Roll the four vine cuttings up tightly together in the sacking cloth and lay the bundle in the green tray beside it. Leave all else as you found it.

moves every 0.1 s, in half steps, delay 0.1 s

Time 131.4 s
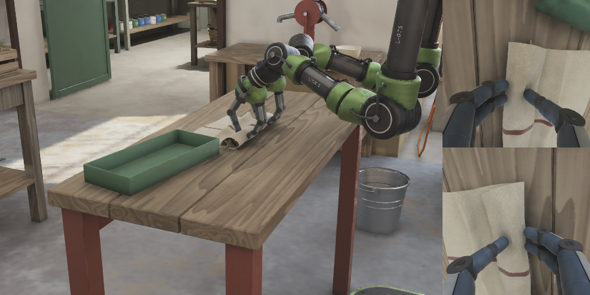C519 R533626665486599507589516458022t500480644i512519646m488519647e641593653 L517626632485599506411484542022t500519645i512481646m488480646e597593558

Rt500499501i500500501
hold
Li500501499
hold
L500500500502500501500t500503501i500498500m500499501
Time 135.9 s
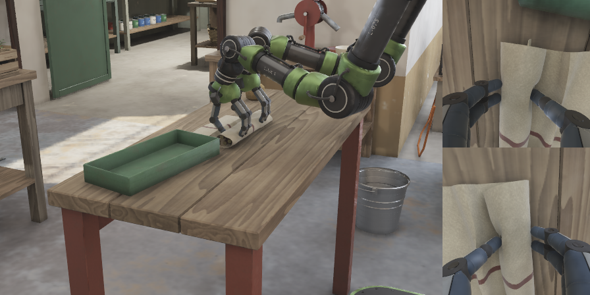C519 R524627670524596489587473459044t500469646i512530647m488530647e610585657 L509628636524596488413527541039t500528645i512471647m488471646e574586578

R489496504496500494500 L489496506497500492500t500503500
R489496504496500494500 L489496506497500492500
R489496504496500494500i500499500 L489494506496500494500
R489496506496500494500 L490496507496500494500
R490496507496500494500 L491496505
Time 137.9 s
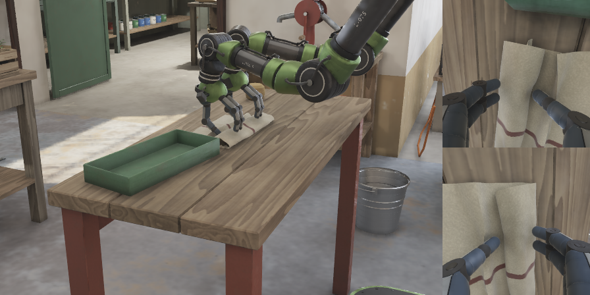C519 R522626671542588481580453462047t500467646i512531647m488532647e597578661 L505627637542589480420546538047t500532645i512469647m488468646e562578586

R519498491494500489500 L517496492494500489500
R521498492 L519496491497500492500
R522498490498500495500 L522498490498500495500
R520498489 L522498490
R520498489 L522498490499500497500
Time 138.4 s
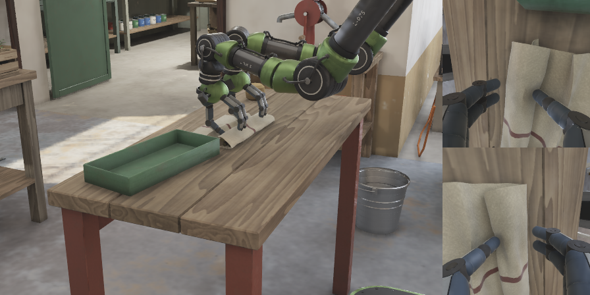C519 R526626669547585479577448463047t500467646i512531647m488532647e598578661 L509626635547586478423552537047t500533645i512469647m488468646e562578586

R519498491 L520498489
R518500493 L519498491
R514500493 L516498494
R511498496 L511498496
R503494499502500505500 L503494499502500505500
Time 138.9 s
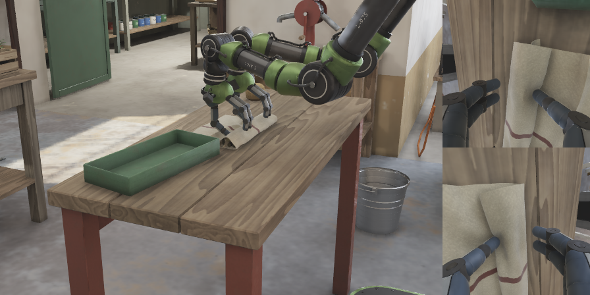C519 R528626668547585479577448463047t500467646i512531647m488532647e600580660 L512626634547585478423552537047t500533645i512469647m488468646e565580584

R492488503504500511500t500496500i500504500m500504500 L495488502506500511500t500504500i500496500m500496500
R482482507509500519500 L484482506509500519500
R473478512511500525500 L475478511511500525500t500504500i500496500m500496500
R465476515513500530500t500496500i500505500m500505500 L465478515513500530500t500504500i500495500m500496500
R459478519516500533500t500496500 L458480521516500533500t500504500m500496500
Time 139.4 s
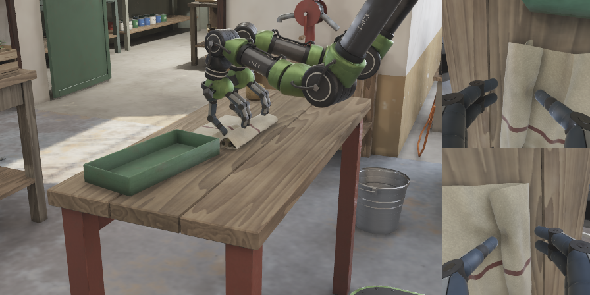C519 R524623669536592483583460461055t500463646i512535647m488536647e603581659 L508623636536592483417540539056t500537645i512464647m488464646e567582583

R453482523518500534500t500494500i500507500m500506500 L453484523518500534500t500506500i500494500m500494500
R450488524516500533500t500496500i500504500m500503500 L451488526516500533500t500504500i500496500m500496500
R447498527514500528500t500492500i500508500m500508500 L447498527514500528500t500508500i500491500m500491500
R445508526512500523500t500496500i500503500m500504500 L445508526511500525500t500504500i500496500m500496500
R455518522511500520500t500491500i500508500m500509500 L453520521511500520500t500508500i500492500m500491500
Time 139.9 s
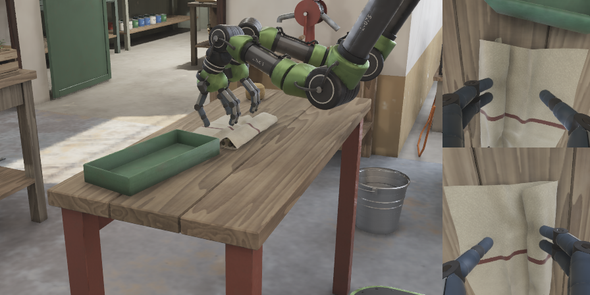C519 R513621674516599493589483458072t500455646i512544647m488544647e603582659 L497622641515598492411517542073t500545645i512456647m488456647e568582582

R469524515509500519500t500494500 L469526515509500519500i500494500m500494500
R486528507508500517500 L486530507508500517500
R497528501507500514500i500503500 L497528503507500514500t500502500
R503520499 L502520501
R503512499502500505500
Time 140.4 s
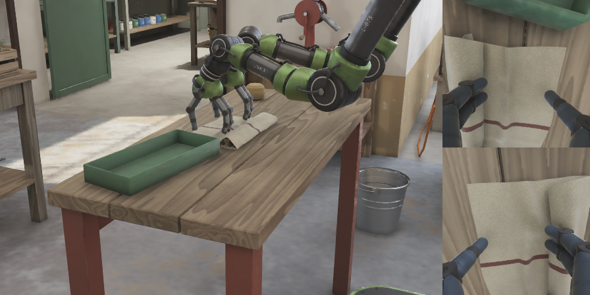C519 R509627676505600498590494457084t500449646i512550647m488550647e606583658 L493628643505600497410506543084t500551645i512450647m488450647e570584580

L500504500501500503500
hold
hold
L503498499
R503502499t500502500i500498500m500499500 L503500499t500497500i500501500m500502500
R503508499499500497500t500508500i500494500m500494500 L503508499499500497500t500493500i500505500m500505500
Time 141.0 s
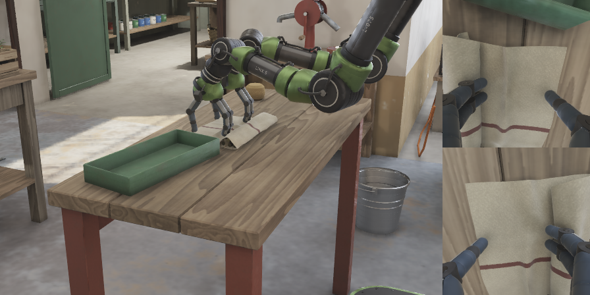C519 R509627677504600498590495457084t500449646i512550647m488550647e607584658 L492628643504600498410505543084t500551645i512450647m488450647e570584580

R503514499t500503500i500498500m500498500 L503514499t500497500i500502500m500502500
R502514501500500500500t500510500i500492500m500492500 L501516498500500500500t500501500
R503512499t500506500i500495500m500495500 L501512498t500505500i500497500m500497500
R505508498501500503500t500501500i500499500m500499500 L503508497
R508506497t500491500i500507500m500507500 L506506496t500506500i500496500m500496500
